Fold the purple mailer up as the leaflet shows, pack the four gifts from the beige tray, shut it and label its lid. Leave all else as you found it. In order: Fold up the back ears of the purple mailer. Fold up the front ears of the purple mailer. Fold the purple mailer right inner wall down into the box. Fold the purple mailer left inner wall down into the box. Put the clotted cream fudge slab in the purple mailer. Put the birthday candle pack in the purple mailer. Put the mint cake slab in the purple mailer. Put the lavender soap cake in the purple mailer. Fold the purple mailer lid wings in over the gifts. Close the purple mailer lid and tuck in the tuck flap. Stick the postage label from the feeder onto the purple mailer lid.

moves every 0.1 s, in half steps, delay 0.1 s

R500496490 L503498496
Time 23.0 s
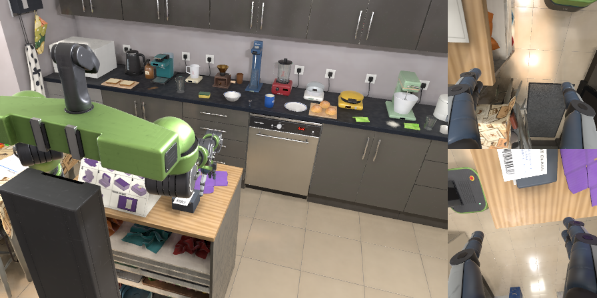C532 R482768595500600500532500595126t500425646i512574647m488574647e476682531 L282794593500600500468500405126t500575645i512426647m488426647e328716536

R498522487504518501500e502540482 L528516493508488500500
R498564481510544500500e504602450 L571544490519470496500
R499594467512568500500e509634426 L611564484527454495500
R501600455510580502500e511630416 L637568479532446494500
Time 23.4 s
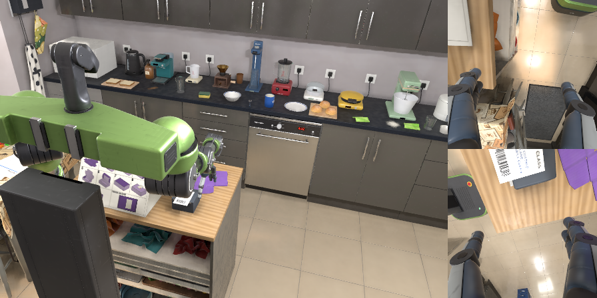C532 R481774594501600503545498589126t500425646i512574647m488574647e476688528 L288799593501600506478506403126t500575645i512426647m488426647e330719533

R502586439505584507500 L646560475530442494500
R502570419498586512500 L651552471526440491500
R501552396495586515500 L654538466522438490500
R501538374492584517500 L655526462517438489500
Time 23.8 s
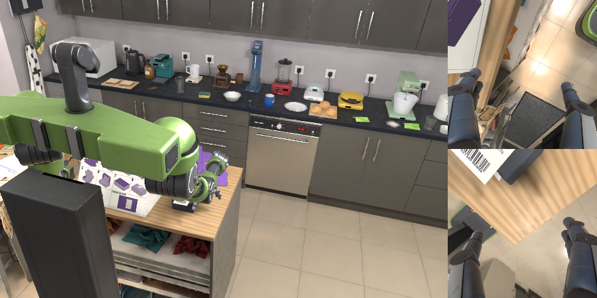C532 R482789584499600504582499557126t500425646i512574647m488574647e478711512 L312809590499597523511523403126t500575645i512426647m488426647e342731518

R502522351494584517500 L656512456511436486500
R500510337495584515500 L656498454505436485500
R501498327497584516500 L655486452498438481500
R501490325496582518500 L653474451492440480500
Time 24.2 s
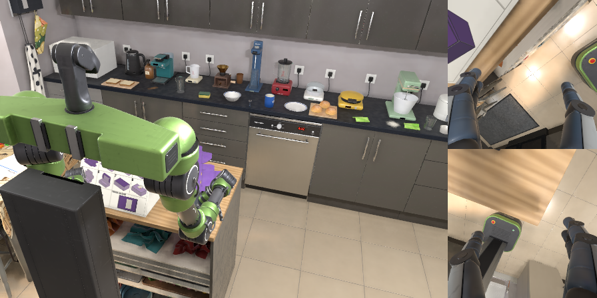C532 R482793560491600503599508511126t500425646i512574647m488574647e476732483 L338811583495596527547526416126t500575645i512426647m488426647e353738502

R501490345495570515500 L649466451486444479500
R502492378495554513500 L647458450480446478500
R501496423496534509500 L645452450476450477500
L643448449472452476500
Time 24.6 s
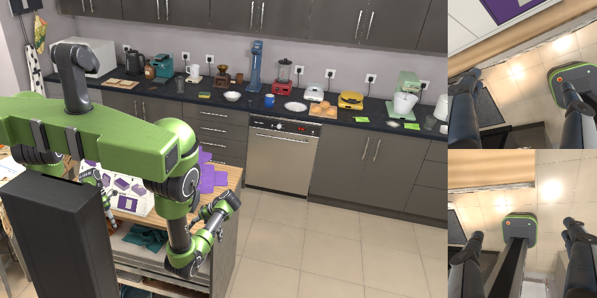C532 R482791536484599506595517473126t500425646i512574647m488574647e468741453 L363805575498598518574513434126t500575645i512426647m488426647e357740491

R501500486 L641444449470454476500
L637440448468454475500
L620444453470460476500
L593452462475468481500
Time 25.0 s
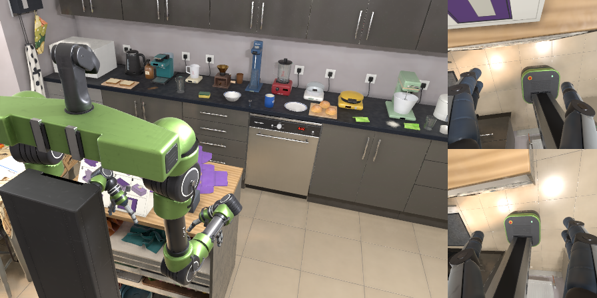C532 R482791533483598506593518468126t500425646i512574647m488574647e466741449 L384798567507600504588496453126t500575645i512426647m488426647e359741487

L560468474482480486500
hold
L511494496497496495500
L502498500
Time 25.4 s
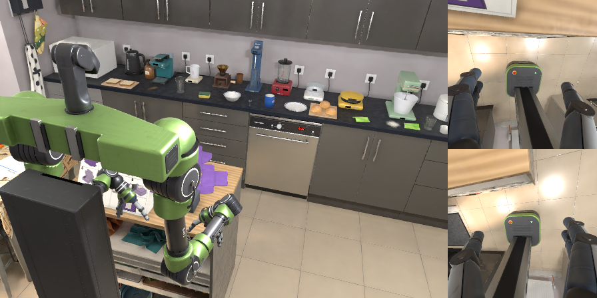C532 R482791533483598506593518468126t500425646i512574647m488574647e466741448 L397791562515599494593484468126t500575645i512426647m488426647e360741485

hold
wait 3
R499498496 L498498498
L499498496
hold
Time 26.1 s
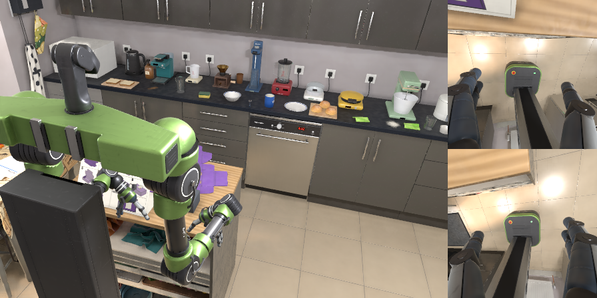C532 R482791533483598506593518469126t500425646i512574647m488574647e466741448 L397791562516599494593483468126t500575645i512426647m488426647e360741485

hold
hold
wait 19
B501498501
B502494504
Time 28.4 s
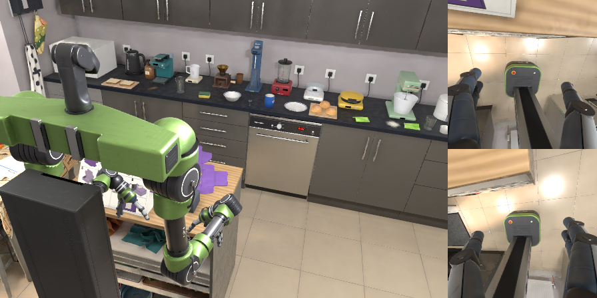C532 R482791532483598506593518469126t500425646i512574647m488574647e466741448 L397791562516599494593483468126t500575645i512426647m488426647e359741485

B503490507
B504487509
R505500497500500500500 B505483511
L502498498 B507479514
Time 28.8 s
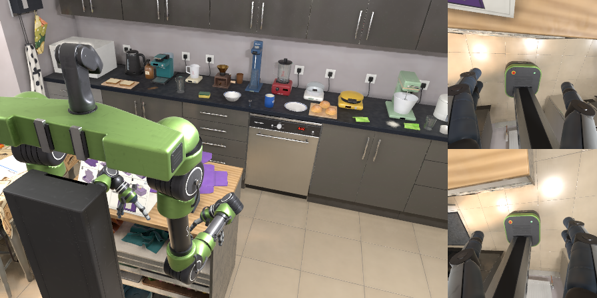C532 R484791534483598505594518470126t500425646i512574647m488574647e470741449 L399791562516598495594483470126t500575645i512426647m488426647e363741484

B508475517
B509472519
B510469521
B511465523
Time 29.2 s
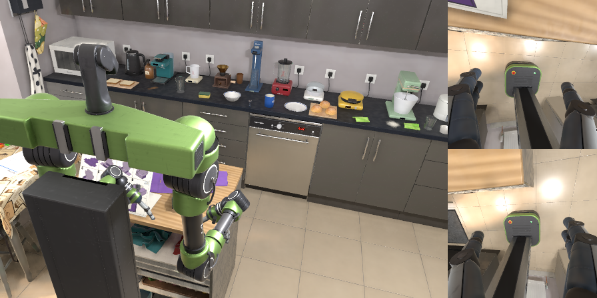C532 R490791537483598505595517474126t500425646i512574647m488574647e480741453 L403791561517599495595483474126t500575645i512426647m488426647e372741482

B513462526
B514459528
B515456530
B516453532
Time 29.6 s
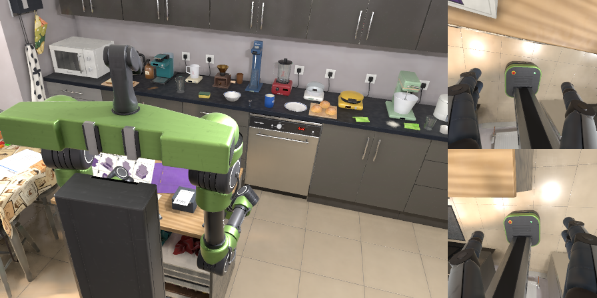C532 R501791544483598503597517482126t500425646i512574647m488574647e497741459 L412791561517599497597483482126t500575645i512426647m488426647e386741480

B517450534
B517447535
B518445537
B520443539
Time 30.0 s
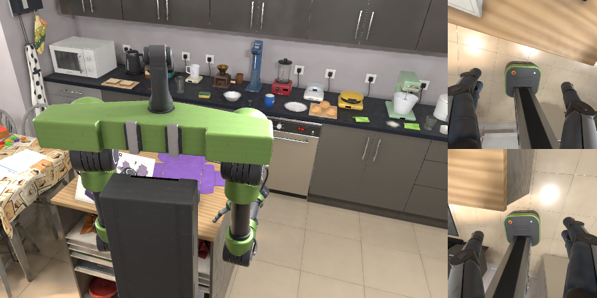C532 R513791554483598501598517493126t500425646i512574647m488574647e518741469 L423791562517599498598483492126t500575645i512426647m488426647e406741478

B521441540
B521439542
B522437543
B522435544
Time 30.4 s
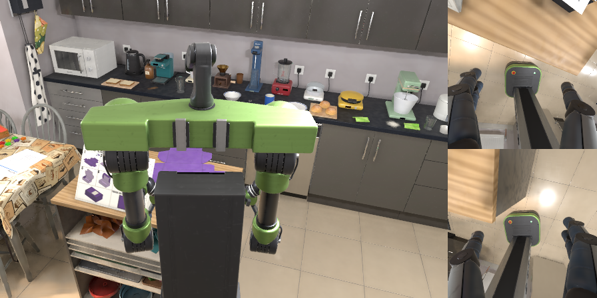C532 R526791567483598499598517505126t500425646i512574647m488574647e541741483 L436791564517599501598483505126t500575645i512426647m488426647e429741479

B523434545
B524433546
B524432546
B524431547
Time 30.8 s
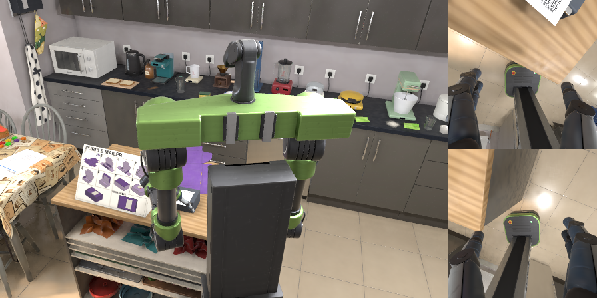C532 R539791584483598497597517518126t500425646i512574647m488574647e565741503 L450791568517599503597483518126t500575645i512426647m488426647e454741483

B524430548
B525430548
B525430548
B525430548
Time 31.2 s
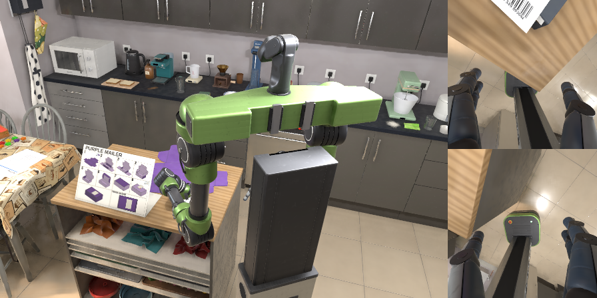C532 R549791604483598494593517532126t500425646i512574647m488574647e587741527 L464791575516599505593483532126t500575645i512426647m488426647e481741491

B524430547
B524430547
B525431547
B525432547
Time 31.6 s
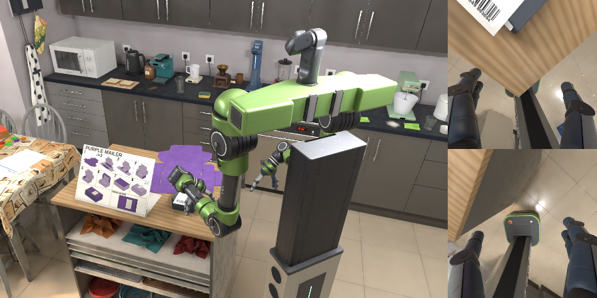C532 R556791622484598492588518544126t500425646i512574647m488574647e606741554 L475791583515599507588483544126t500575645i512426647m488426647e505741503

B524432546
B523433545
B522435544
B522437543
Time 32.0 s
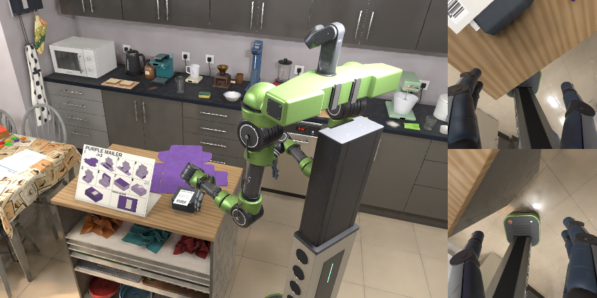C532 R561791646486598490580518557126t500425646i512574647m488574647e619741583 L487791594514599510580483557126t500575645i512426647m488426647e527741519

B521439542
B521440541
B520442540
B519445538
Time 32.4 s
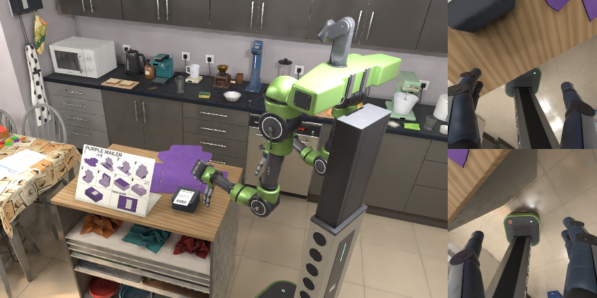C532 R563791665487598488572518567126t500425646i512574647m488574647e628741611 L496791604513599511572483567126t500575645i512426647m488426647e546741535

B518447536
B517449534
B516452532
B515456530
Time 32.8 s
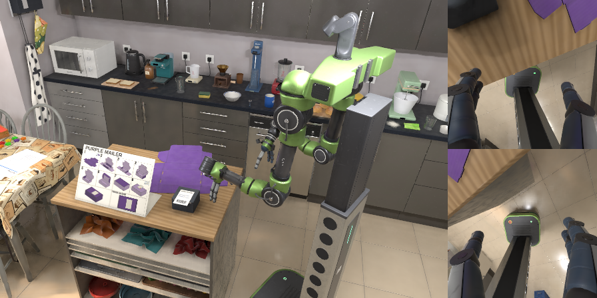C532 R561791683489598487564518575126t500425646i512574647m488574647e633741636 L502791615511599513564483575126t500575645i512426647m488426647e559741551

B514458529
B513461527
B512464524
B510468521
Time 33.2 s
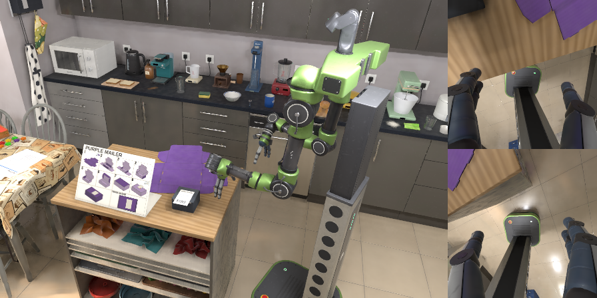C532 R559791696490598486557518580126t500425646i512574647m488574647e635741655 L506791623510599514557483580126t500575645i512426647m488426647e569741564

B509471519
B508475517
B507478515
B506482513
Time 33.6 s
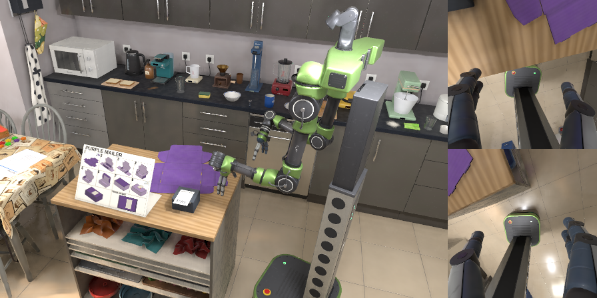C532 R557791705491598485552518584126t500425646i512574647m488574647e635741669 L509791629509599514552483584126t500575645i512426647m488426647e575741574

B505486510
B503489507
B502493504
hold
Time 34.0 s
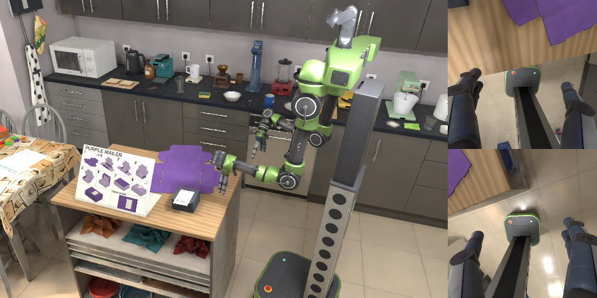C532 R556791709491598485549518585126t500425646i512574647m488574647e635741676 L510791632509599515550483585126t500575645i512426647m488426647e578741579

hold
hold
hold
hold
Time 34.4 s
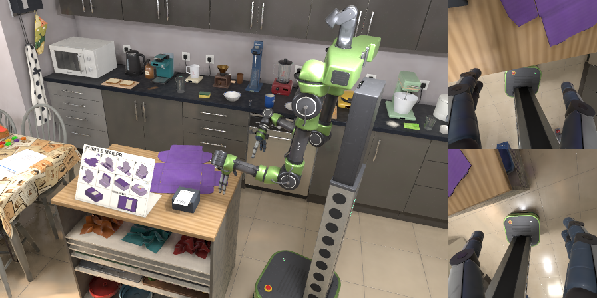C532 R556791710491598485549518585126t500425646i512574647m488574647e635741677 L510791632509599515549483585126t500575645i512426647m488426647e578741580

hold
hold
B500499501
B501496504
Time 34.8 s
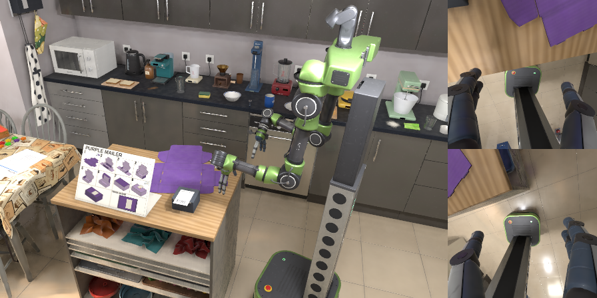C532 R556791710491598485549518585126t500425646i512574647m488574647e635741677 L510791632509599515549483585126t500575645i512426647m488426647e578741580

B502492507
B503488510
B504485514
B504482517
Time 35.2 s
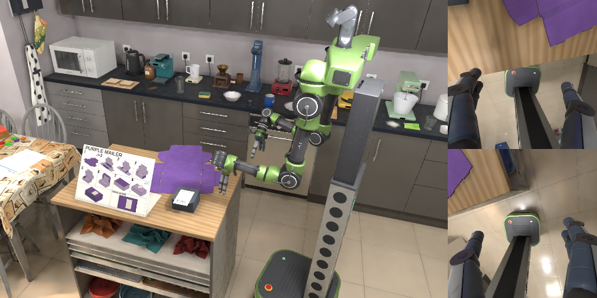C532 R555791711492599485547517586126t500425646i512574647m488574647e635741680 L510791632509598515548483586126t500575645i512426647m488426647e579741582

B505479520
B506475523
B507472526
B508469528
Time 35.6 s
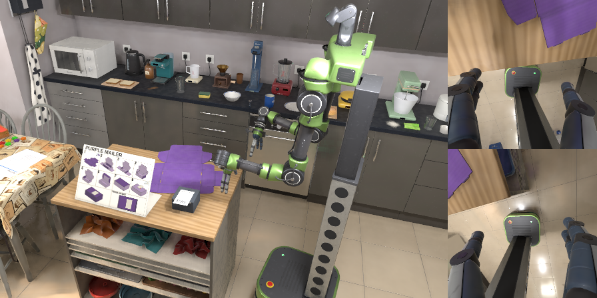C532 R552791716492598484542517589126t500425646i512574647m488574647e633741689 L512791634508599515542483589126t500575645i512426647m488426647e584741588

B509466531
B510463535
B511460538
B512457540
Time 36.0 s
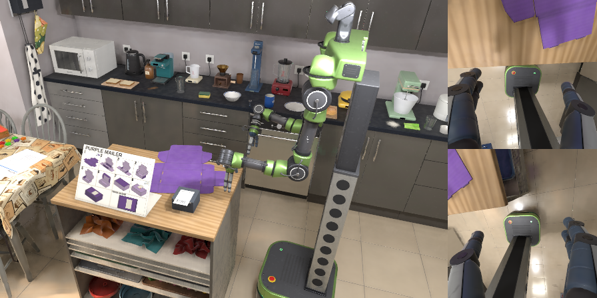C532 R546791723494598484533517593126t500425646i512574647m488574647e630741704 L515791638506599516534483593126t500575645i512426647m488426647e591741599

B513454542
B513451544
B514449547
B515447550
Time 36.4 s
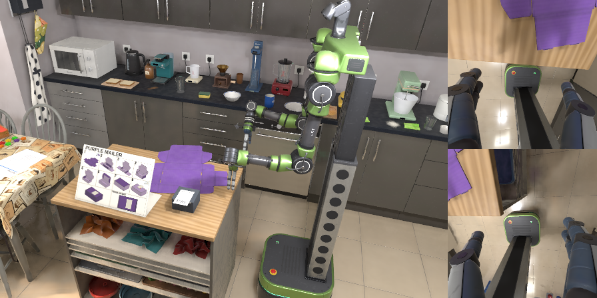C532 R538791731496598483521517596126t500425646i512574647m488574647e623741724 L517791644504598517521483596126t500575645i512426647m488426647e598741615

B516445552
B516443553
B517441555
B518439557
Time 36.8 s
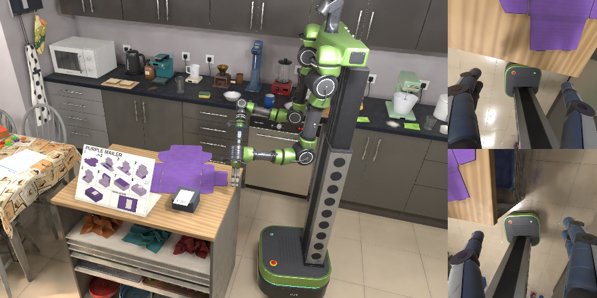C532 R526791740499598483506517598126t500425646i512574647m488574647e611741747 L520791650501599517506483598126t500575645i512426647m488426647e604741634

B518437558
B518436560
B519434561
B520433562
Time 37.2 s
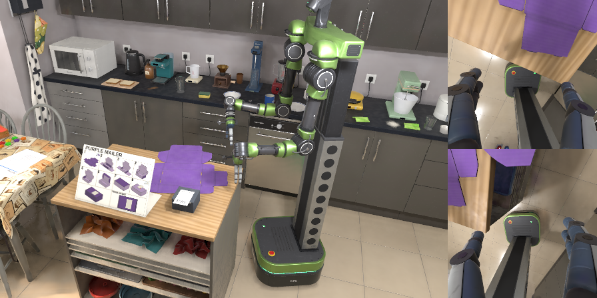C532 R511791748502598483488517598126t500425646i512574647m488574647e594741769 L521791659498599517488483598126t500575645i512426647m488426647e607741658

B520432563
B520432565
B521431565
B521430565
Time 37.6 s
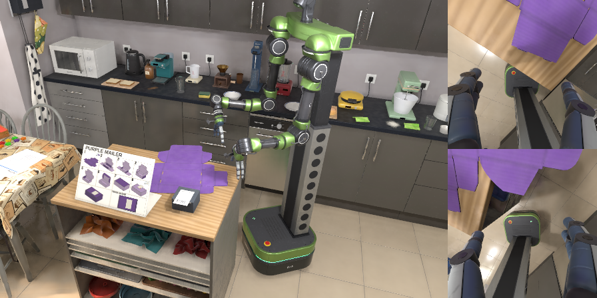C532 R494791754505598483469518594126t500425646i512574647m488574647e571741790 L521791668495599516470483594126t500575645i512426647m488426647e605741683

B521429566
B521429566
B521430566
B521430566
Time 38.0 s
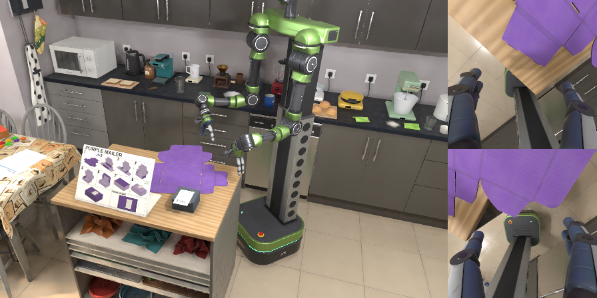C532 R475791756509598485451517585126t500425646i512574647m488574647e543741807 L519791677492599515451483586126t500575645i512426647m488426647e598741709

B521430566
B520430565
B520431565
B520431564
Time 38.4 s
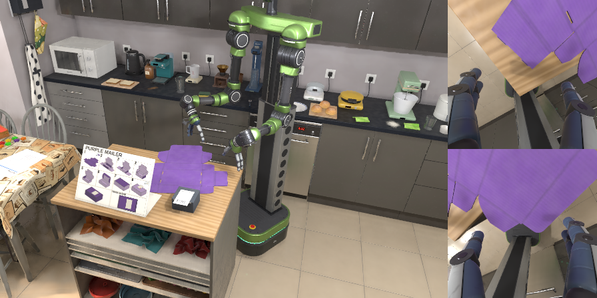C532 R456791754511598487435518574126t500425646i512574647m488574647e512741818 L515791685489599513435483574126t500575645i512426647m488426647e586741733

B520432563
B520434562
B519435561
B518436559
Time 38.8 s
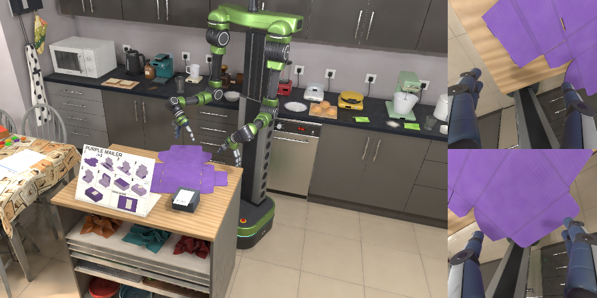C532 R438791748514598489422518560126t500425646i512574647m488574647e481741822 L509791693487599510422483560126t500575645i512426647m488426647e570741753

B518438558
B518440557
B517441555
B516443552
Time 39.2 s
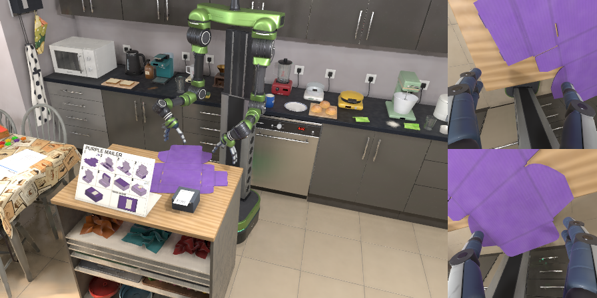C532 R424791740516598492412518545126t500425646i512574647m488574647e453741820 L503791698485599508412483545126t500575645i512426647m488426647e552741768

B515446550
B514448549
B514450547
B513452544
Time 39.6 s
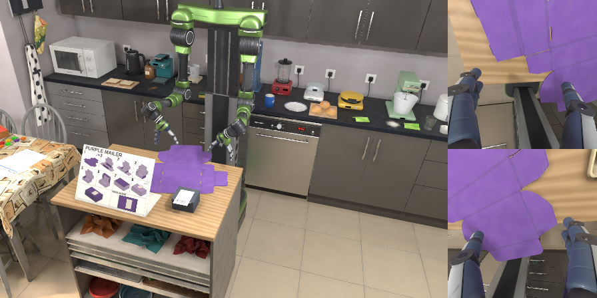C532 R412791731517598494406518531126t500425646i512574647m488574647e428741815 L497791702484599506406483531126t500575645i512426647m488426647e535741779

B512455541
B511458539
B511461537
B510464534
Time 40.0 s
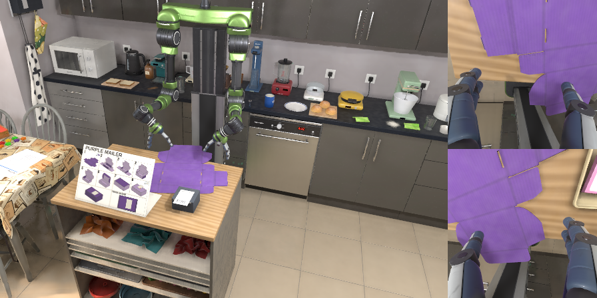C532 R403791722517598497403518518126t500425646i512574647m488574647e409741808 L492791705483599503403483518126t500575645i512426647m488426647e519741786

B509467531
B508470528
B507473525
B506476521
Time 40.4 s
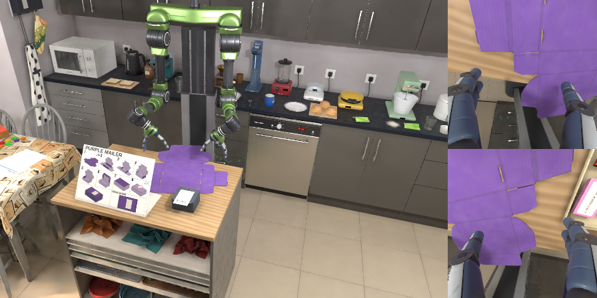C532 R398791715518598498402518509126t500425646i512574647m488574647e395741801 L488791706483599502402483509126t500575645i512426647m488426647e507741790

B505480518
B504483516
B503486513
B502490509
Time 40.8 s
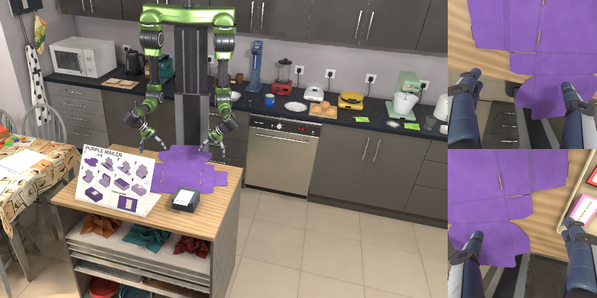C532 R395791710518598499402518503126t500425646i512574647m488574647e387741796 L485791707483599501401483503126t500575645i512426647m488426647e499741791

B502494506
hold
hold
hold
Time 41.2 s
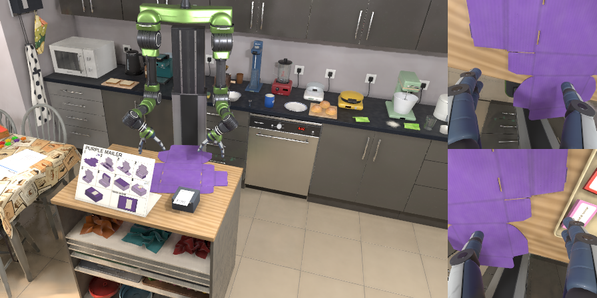C532 R394791709518598500402518501126t500425646i512574647m488574647e384741794 L484791707483599500401483501126t500575645i512426647m488426647e496741792

hold
hold
hold
Rt500506500i500494500m500494500 Lt500494500i500506500m500506500
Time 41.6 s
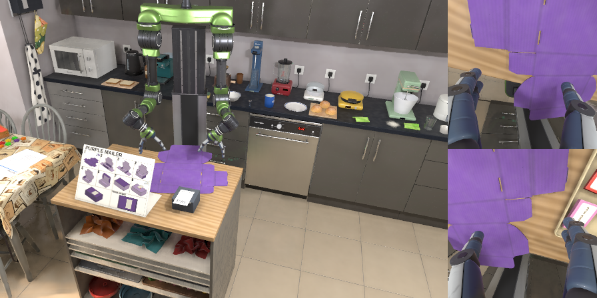C532 R394791709517598500402517501126t500425646i512574647m488574647e384741794 L485791707483599500401483501126t500575645i512426647m488426647e497741792

Rt500512500i500488500m500488500 Lt500488500i500512500m500512500
Rt500511500i500489500m500489500 Lt500488500i500512500m500512500
Rt500511499i500490499m500490499 Lt500489500i500511500m500511500
Rt500511500i500489500m500489500 Lt500489500i500511500m500511500
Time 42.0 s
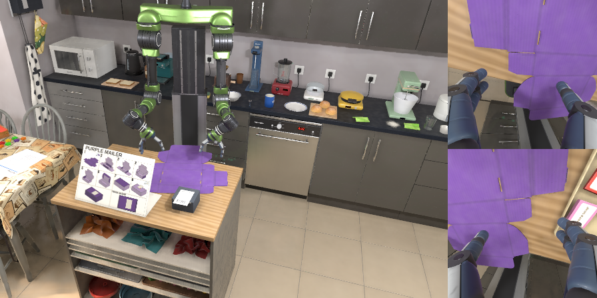C532 R394791709518598500402518501111t500435646i512563647m488563647e384741794 L484791707483599500401483501111t500565646i512437647m488437647e497741792

Rt500511500i500489500m500489500 Lt500489500i500511500m500511500
Rt500512500i500488500m500488500 Lt500489500i500511500m500511500
Rt500511498i500489498m500489498 Lt500489499i500511498m500511498
Rt500511494i500489494m500489494 Lt500489495i500511494m500511494
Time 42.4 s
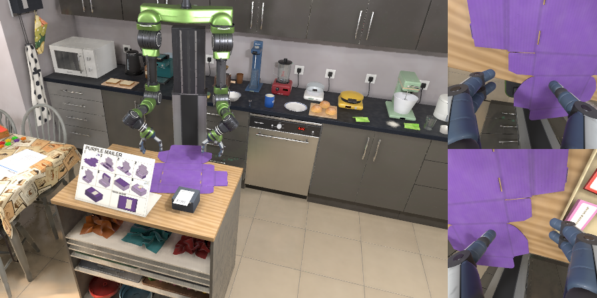C532 R394791709517598500402517501089t500446646i512552647m488552647e384741794 L484791707483599500401483501089t500554646i512448647m488448647e497741792

Rt500512488i500488488m500488488 Lt500489489i500512488m500512488
Rt500513486i500488486m500488486 Lt500487485i500513486m500513486
Rt500512489i500489489m500489489 Lt500489488i500511489m500511489
Rt500503499i500498500m500498500 Lt500497499i500501499m500501499
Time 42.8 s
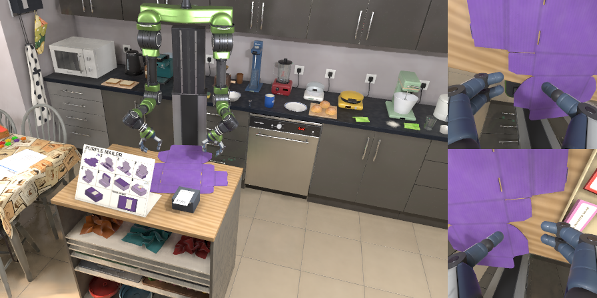C532 R394791709517598500402517501053t500464635i512535636m488534636e384741794 L484791707483599500401483501055t500537636i512465636m488465636e497741792

Rt500499499i500501499m500501499 Lt500501499i500498499m500498499
Rt500504498i500497498m500497498 Lt500500499i500503498m500503498
Rt500513493i500490495m500490495 Lt500490494i500511495m500511495
Rt500520490i500485494m500485494 Lt500482491i500516494m500516494
